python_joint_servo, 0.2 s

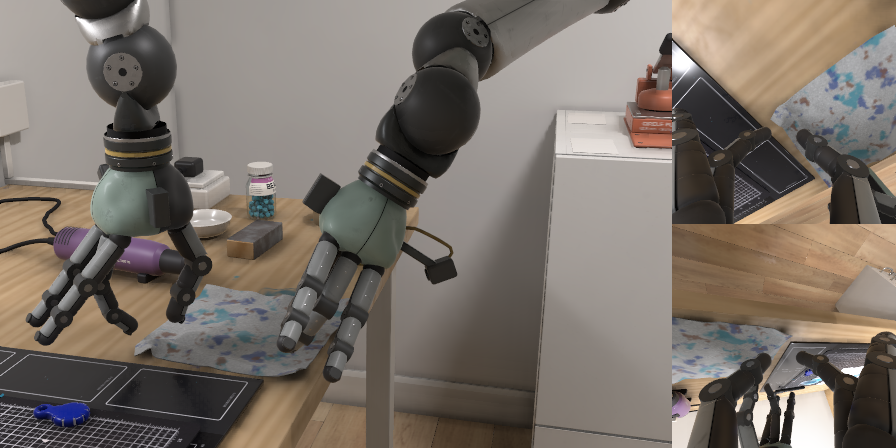R joints 51 -15 -111 83 -31 -42 7, 239 329 47, 12 56 -82, -91 40 13, 28, tips 0 -24 145, 23 98 133, 0 22 146, -23 102 130. L joints 82 76 -125 111 -49 -16 -150, 345 431 46, 0 0 -100, 1 -100 0, 28, tips 0 24 145, 23 -101 131, 0 -22 147, -23 -102 129. Torso joints 806. Camera -371 639 366, 82 -48 -31, -50 -86 -1
right.servo_j([0.887, -0.265, -1.935, 1.452, -0.543, -0.732, 0.129])
right.gripper.move(0.028)
right.move_thumb(0.000, -0.024, 0.145)
right.move_index(0.023, 0.098, 0.133)
right.move_middle(0.000, 0.022, 0.146)
right.move_ring(-0.023, 0.102, 0.130)
left.servo_j([1.435, 1.332, -2.184, 1.930, -0.862, -0.278, -2.624])
left.gripper.move(0.028)
left.move_thumb(0.000, 0.024, 0.145)
left.move_index(0.023, -0.101, 0.131)
left.move_middle(0.000, -0.022, 0.147)
left.move_ring(-0.023, -0.102, 0.129)
torso.move(0.806)

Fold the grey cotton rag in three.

right.servo_j([0.902, -0.272, -1.943, 1.443, -0.556, -0.713, 0.103])
right.move_index(0.023, 0.103, 0.129)
right.move_middle(0.000, 0.022, 0.147)
right.move_ring(-0.023, 0.103, 0.129)
left.servo_j([1.427, 1.321, -2.182, 1.926, -0.858, -0.279, -2.602])
left.move_thumb(0.000, 0.023, 0.145)
left.move_index(0.023, -0.103, 0.128)
left.move_ring(-0.023, -0.103, 0.129)
